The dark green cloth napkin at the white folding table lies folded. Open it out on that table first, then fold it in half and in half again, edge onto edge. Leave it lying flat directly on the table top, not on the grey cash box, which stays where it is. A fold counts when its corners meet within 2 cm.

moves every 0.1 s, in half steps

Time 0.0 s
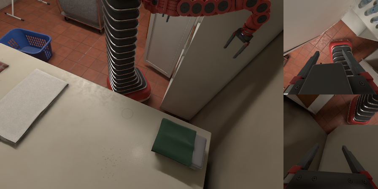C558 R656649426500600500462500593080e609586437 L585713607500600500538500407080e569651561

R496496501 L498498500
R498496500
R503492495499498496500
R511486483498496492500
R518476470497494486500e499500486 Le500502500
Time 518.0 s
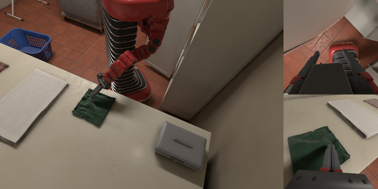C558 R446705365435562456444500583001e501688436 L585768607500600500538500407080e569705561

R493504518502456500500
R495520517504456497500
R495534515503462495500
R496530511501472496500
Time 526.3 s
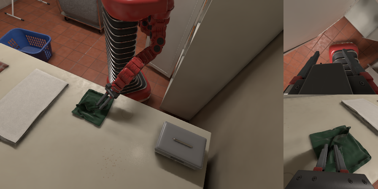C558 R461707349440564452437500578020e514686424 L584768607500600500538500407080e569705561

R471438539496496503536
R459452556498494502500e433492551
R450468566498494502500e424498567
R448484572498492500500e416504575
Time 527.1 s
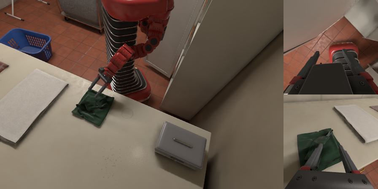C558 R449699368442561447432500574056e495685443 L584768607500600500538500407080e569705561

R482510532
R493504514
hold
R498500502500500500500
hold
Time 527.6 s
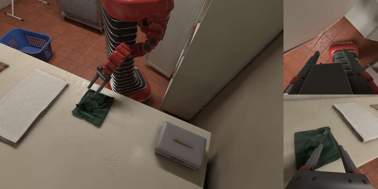C558 R447700371443562446432500573056e492685447 L584768607500600500538500407080e569705561

R496502501498498500469
R493518497496486503500
R489538496495474505500
R489556496495470505500
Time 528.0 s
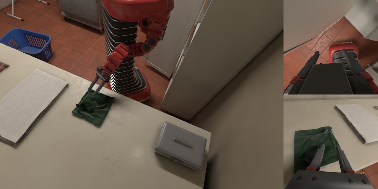C558 R446703370446560442427500568032e490687450 L584768607500600500538500407080e569705561

R490562500495474505500
R494548501496482503500
R498528500
hold
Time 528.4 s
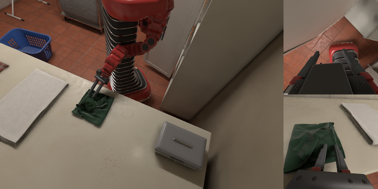C558 R445710370450559436421500561025e488694456 L584768607500600500538500407080e569705561

hold
hold
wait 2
R500502500
R500504500
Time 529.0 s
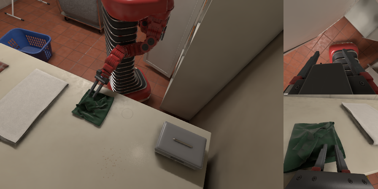C558 R445710370451559435420500560025e488694456 L584768607500600500538500407080e569705561

R500506500
R498508500
R498508500
R498508500
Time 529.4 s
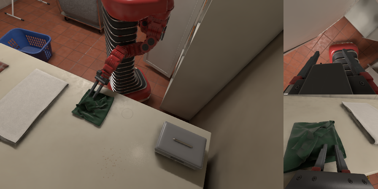C558 R446712370451559435420500560025e488695457 L584768607500600500538500407080e569705561

R500508500
R498510500
R498498500
hold
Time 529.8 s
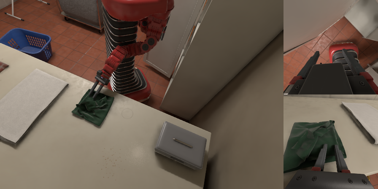C558 R446712370451558435420500560025e488696457 L584768607500600500538500407080e569705561

hold
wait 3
R500500500
hold
hold
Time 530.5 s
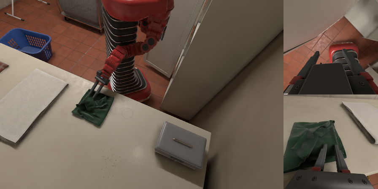C558 R446712370451558435420500560025e488695457 L584768607500600500538500407080e569705561

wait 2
R498500500500500500494
hold
R498500500500500500494
R498500500500500500494
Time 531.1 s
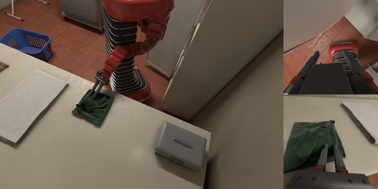C558 R446712370451558435420500560018e488695457 L584768607500600500538500407080e569705561

hold
R498500502500500498496
hold
R500500500500500498497
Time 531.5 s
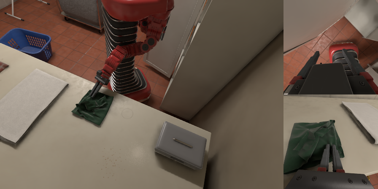C558 R446712370451558435420500560008e488695457 L584768607500600500538500407080e569705561

R500500500
R500500500500500500497
hold
hold
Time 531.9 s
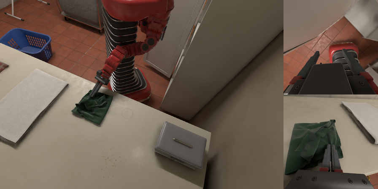C558 R446712370451558435420500560003e488695457 L584768607500600500538500407080e569705561

R500500500500500500504
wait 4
R500482498502500500500
R501464496
R503446493500504500500
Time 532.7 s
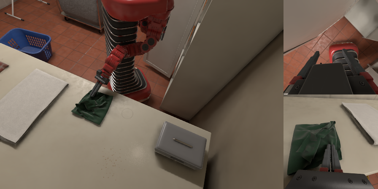C558 R446709369451559435420500560003e488694456 L584768607500600500538500407080e569705561

R505444493498506500500
R503458495
hold
hold
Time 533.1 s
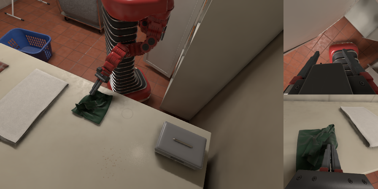C558 R446703368449558436422500562003e488690453 L584768607500600500538500407080e569705561

R500492500500502500500
hold
hold
hold
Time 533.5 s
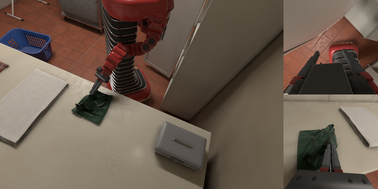C558 R446703368449558437422500563003e489689453 L584768607500600500538500407080e569705561

hold
R495496505508498511500
R493494508516496519500e510500488 Le500500500
R490492510524494528500e514502479
R490492510527494531500
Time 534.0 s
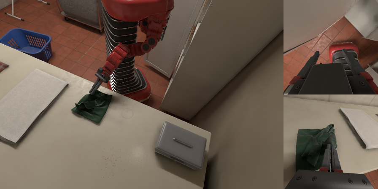C558 R446702369446558439421490561002e490689451 L584768607500600500538500407080e569705561

R488492511529494531500
R490492510529494531500
R490492510529494533500
R492492510529494531500
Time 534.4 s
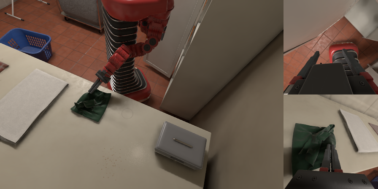C558 R445702370439558445422471556002e492688449 L584768607500600500538500407080e569705561

R493492508521496522500
R495492505513498514500e512490499
R496496503e506494501
Re505492503
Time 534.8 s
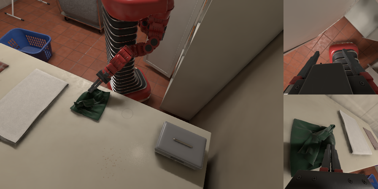C558 R444701371434556450425456550002e495687448 L584768607500600500538500407080e569705561

hold
hold
hold
hold
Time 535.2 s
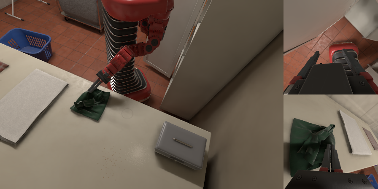C558 R444701371433556450426456550002e495686448 L584768607500600500538500407080e570705561

R520494496500502500500e509504486
R538488488500504500500e521510471
R556482482500506500500e533512454
R557480480500506498500e536510449
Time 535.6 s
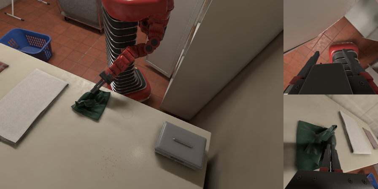C558 R448700370433555451426456551002e497688445 L584768607500600500538500407080e570705561

R542484485
hold
R508496498
hold
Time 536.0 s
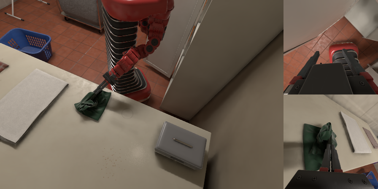C558 R453698368432556452427456552002e501688440 L584768607500600500538500407080e570705561

hold
hold
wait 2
R498518500498500498500
R498536502493500497500
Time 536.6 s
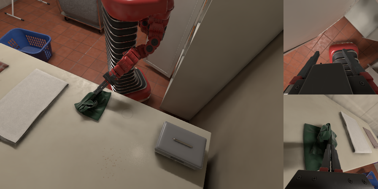C558 R453699368432556452427457553002e501689440 L584768607500600500538500407080e570705561

R491550506486502491500
R482552512478502482500e466532552
R471546518472502475500e454526563
R462538524469504470500e447518568
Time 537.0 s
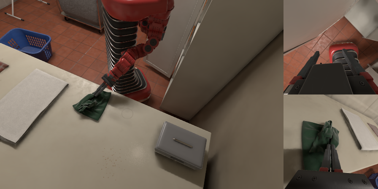C558 R451707369436556447425469558002e498694446 L584768607500600500538500407080e570704561

R459528527469504468500e445512567
R457520529468506466500e448510564
R455512530471508469500
R456510532474508473500
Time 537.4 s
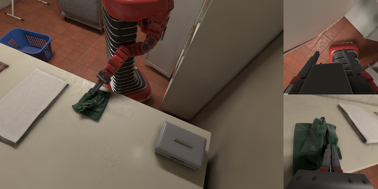C558 R445710373443557441423489563002e490695456 L584768607500600500538500407080e570704561

R466504523482506481500
R479502515
hold
hold
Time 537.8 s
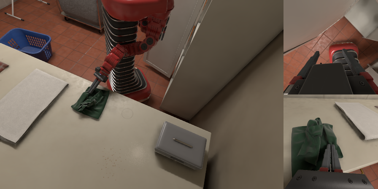C558 R441711376446557438424500566002e487697460 L584768607500600500538500407080e570704561

hold
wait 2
R498502500
R498506500
R498508500
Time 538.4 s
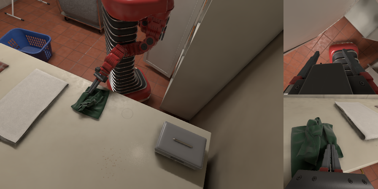C558 R441712376446557438425500566002e487697460 L584768607500600500538500407080e570704561

R500510502
R500510502
R498498500
R498498500
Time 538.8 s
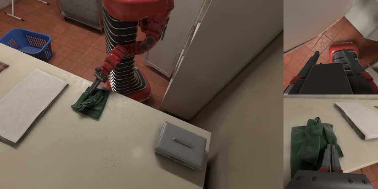C558 R441712376446556438425500566002e487698461 L584768607500600500538500407080e570704561

hold
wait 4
R500500502
hold
hold
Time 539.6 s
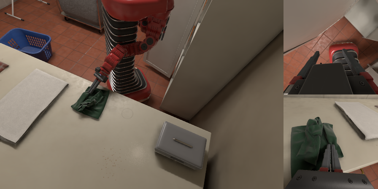C558 R441712376446557438425500566002e487697460 L584768607500600500538500407080e570704561

R498500500
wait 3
R498500500500500500532
hold
hold
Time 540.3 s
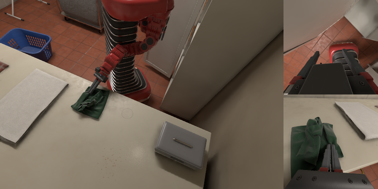C558 R441712376446557438425500566009e487697460 L584768607500600500538500407080e570704561

hold
R500500500
hold
hold
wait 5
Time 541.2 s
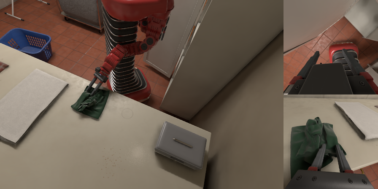C558 R441712376446557438425500566034e487697460 L584768607500600500538500407080e570704561

R500474500500500500540
R502450498502500500540
R507426492504500497540
R515418485505500495528
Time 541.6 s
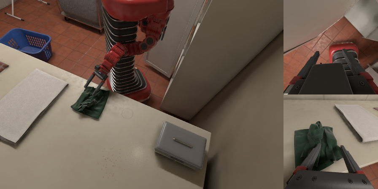C558 R442705375446558438425500566073e486693459 L584768607500600500538500407080e570704561

R524422477507500494500
R527430474507500494500
R522450477505500495500
hold
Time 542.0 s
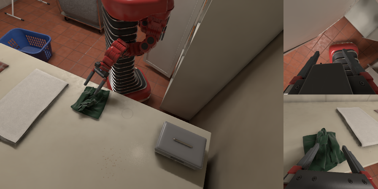C558 R445696372448561440424500565080e487684451 L584768607500600500538500407080e570704561

hold
R500494500
hold
hold
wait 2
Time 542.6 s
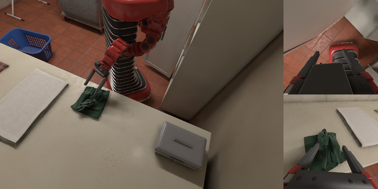C558 R446694371449562440425500566080e487683449 L584768607500600500538500407080e570704561

R515504485500496500460
R534508466500494502460
R549516451498492502460
R556522445498490502461
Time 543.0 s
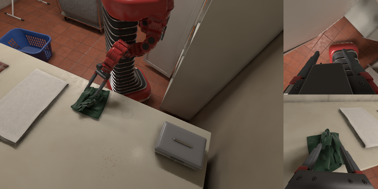C558 R449696367450562439423500564056e490684447 L584768607500600500538500407080e570704561

R552536448
R548548455502492500500
R533562471
R519564484
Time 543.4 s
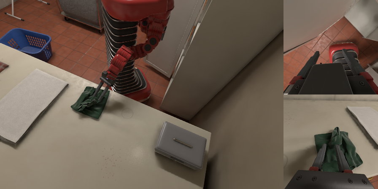C558 R456701360452561438421500561032e495688443 L584768607500600500538500407080e570704561

R507550494
R502530500
hold
hold
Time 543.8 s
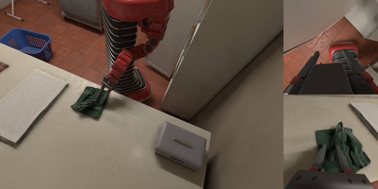C558 R458708359452562438420499560032e496692443 L584768607500600500538500407080e570704561

hold
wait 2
R500502502
R500504500
R500506500
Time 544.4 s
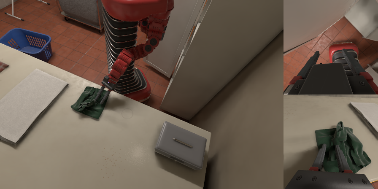C558 R458709359452562438420499560032e496692444 L584768607500600500538500407080e570704561

R498508500
R498508502
R498508502
R498508502
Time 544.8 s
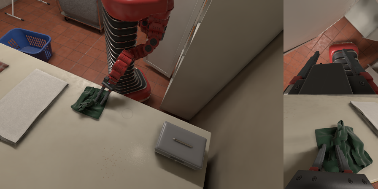C558 R458711359452562438420499560032e496693444 L584768607500600500538500407080e570704561

R498508500
R498508500
R498508500
R498510502
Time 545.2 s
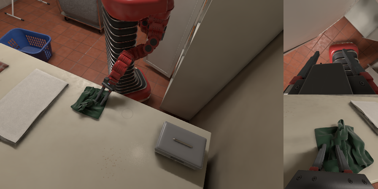C558 R458712359452562437420499560032e496694444 L584768607500600500538500407080e570704561

R498498500
R498498500
hold
hold
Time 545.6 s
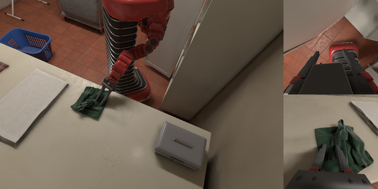C558 R458712359452562437420499560032e496694444 L584768607500600500538500407080e570704561

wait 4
R498500502
hold
hold
hold
R498500500500500498494
hold
hold
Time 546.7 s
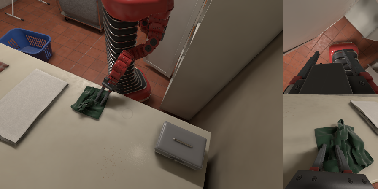C558 R458712359452562437420499560026e496694444 L584768607500600500538500407080e570704561

R500500500500500500494
hold
R500500500500500500494
hold
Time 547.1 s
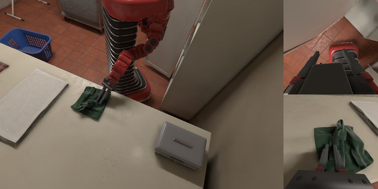C558 R458712359452562437420499560014e496694444 L584768607500600500538500407080e570704561

R500500500500500498495
hold
R500500500500500500497
hold
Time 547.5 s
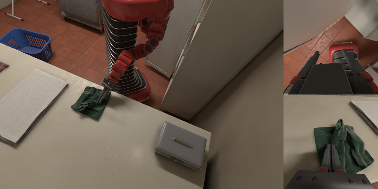C558 R458712359453562437420500560003e496694444 L584768607500600500538500407080e570704561

R498500500500500500497
hold
hold
R498500500500500500504
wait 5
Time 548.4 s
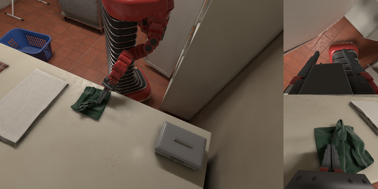C558 R458712359452562437420499560002e496694444 L584768607500600500538500407080e570704561

R498480502498500500500
R501460504496500501500
R503442505495498503500
R509434506493498504500
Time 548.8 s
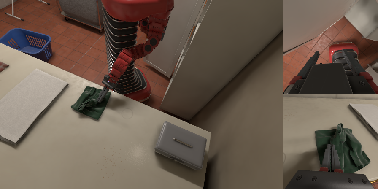C558 R459706359452560436420500560002e496692445 L584768607500600500538500407080e570704561

R514432507491496506500
R518430507491496506500
R518434507491494506500
R517438505491494506500
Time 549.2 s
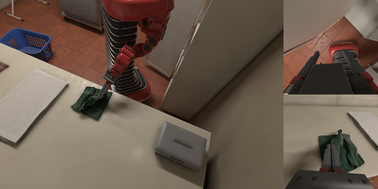C558 R461696360451555432419500558002e494688446 L584768607500600500538500407080e570704561

R513454503
R509472502
hold
hold
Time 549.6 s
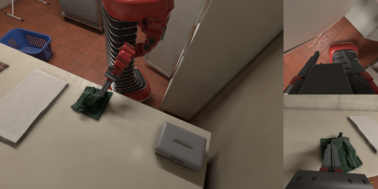C558 R463692360452553430418500557002e494686447 L584768607500600500538500407080e570704561

hold
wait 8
R514472497496498501500
R531448493493494504500
R552430485489490506500
